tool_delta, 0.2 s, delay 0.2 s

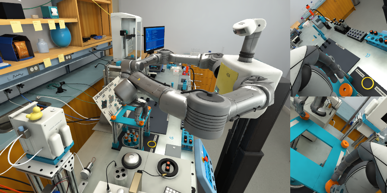R -121 489 860, -1 100 -1, -33 -1 -94, 7, tips 17 40 132, 25 62 134, 7 64 134, -11 44 62. L -8 480 664, 0 100 0, -49 0 -87, 40, tips 14 -23 134, 25 -78 135, 7 -79 135, -11 -43 71. Base. Camera 731, 1 46 89, 100 -3 0

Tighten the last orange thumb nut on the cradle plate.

R501499499501500500527t497483502i501516502m500514501r500497506 L499500500t500500500i500500500m500500500r500499500 B500500500
